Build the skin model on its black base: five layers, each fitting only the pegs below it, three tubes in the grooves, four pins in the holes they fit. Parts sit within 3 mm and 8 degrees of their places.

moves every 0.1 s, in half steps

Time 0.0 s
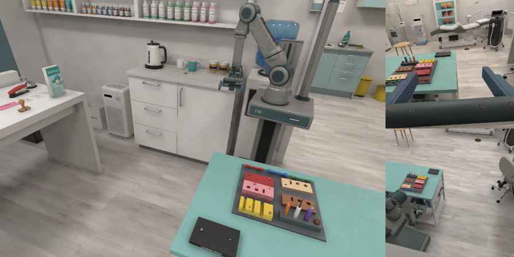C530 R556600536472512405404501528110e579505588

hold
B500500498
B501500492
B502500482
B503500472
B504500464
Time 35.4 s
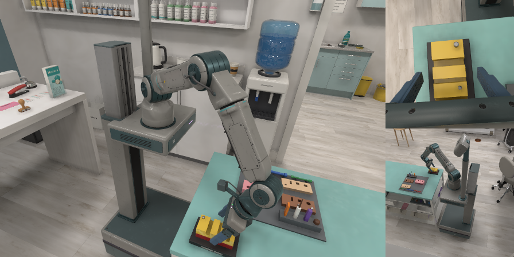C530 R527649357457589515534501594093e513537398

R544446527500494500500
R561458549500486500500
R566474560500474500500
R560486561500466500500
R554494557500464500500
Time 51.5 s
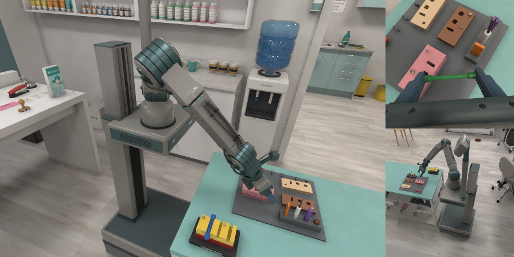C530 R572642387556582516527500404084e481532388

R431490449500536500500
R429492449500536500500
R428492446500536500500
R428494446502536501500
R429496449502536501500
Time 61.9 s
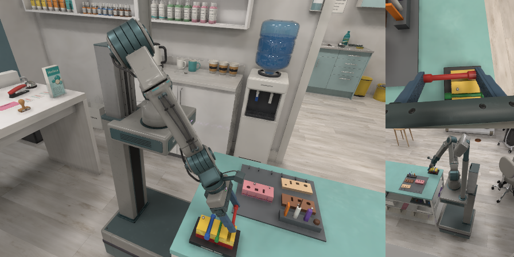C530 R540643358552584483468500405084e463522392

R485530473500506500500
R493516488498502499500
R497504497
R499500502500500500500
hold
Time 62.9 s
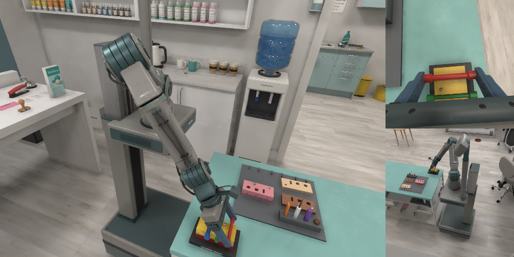C530 R538650353552584482467500406084e461529388

R500522500
R500518500
R498510499
R498504499499498502500
hold
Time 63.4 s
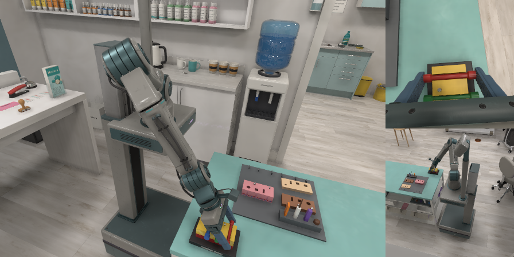C530 R538653353551584481468499405084e462532386

R500504500
R500500500500500500500
hold
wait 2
R500500500500500500514
R500500500500500500509
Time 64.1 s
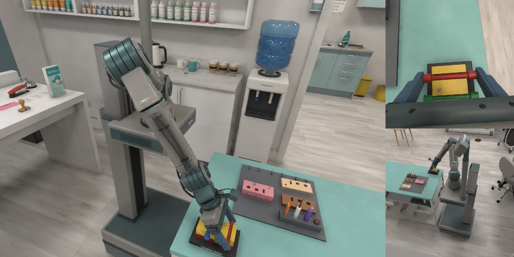C530 R537653353551584481468499405098e462532386

hold
R494480507
R488456513502502501500
R490460514
R496482507
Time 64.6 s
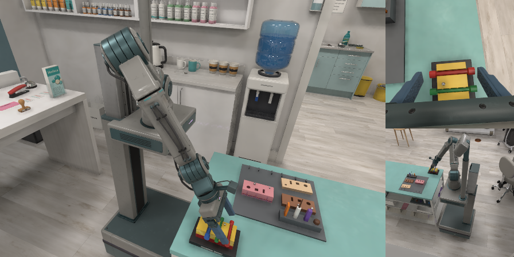C530 R536646355551584481467499406093e460526390

hold
hold
hold
R522492540500498500475
R544486577
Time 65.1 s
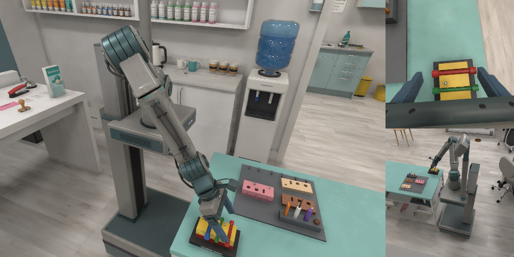C530 R537646358551584482467500406081e461525390

R558486596
R560494594
R561500590
R563502593
R563504593e576494518
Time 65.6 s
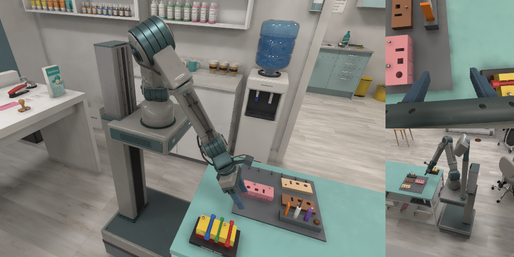C530 R554644383551584482467499405068e478520395

R562508589502498501500e580500519
R563512587e582506519
R560516580e578514518
R551522562e566522510
R536524542e549526504
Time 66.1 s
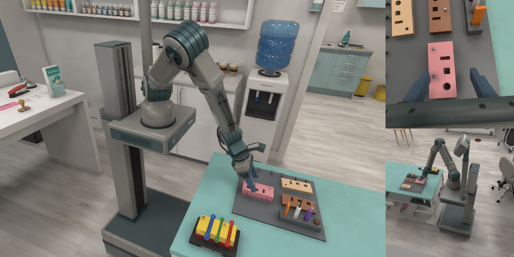C530 R570648404551584483468500405068e499522399

R520516518
R509506507
hold
hold
hold
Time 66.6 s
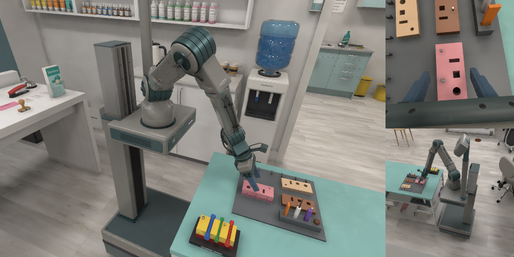C530 R573650407551584483468500405068e502525399

R505522497
R512542493498502499500
R516548494
R514538494
R505522497
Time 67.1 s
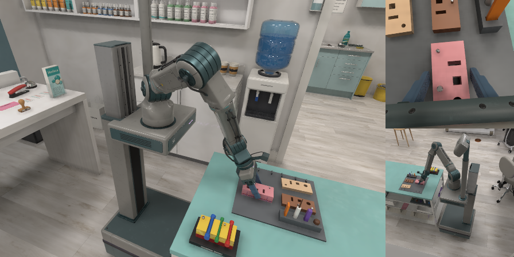C530 R576660405551584482467499406068e506534395

R502508499
hold
hold
hold
R500500500500500500479
hold
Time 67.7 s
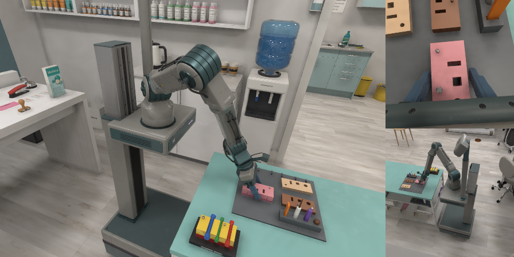C530 R576660405551584482467499405055e507535395

hold
hold
R499496498
R492478491
R481458480
R463452460
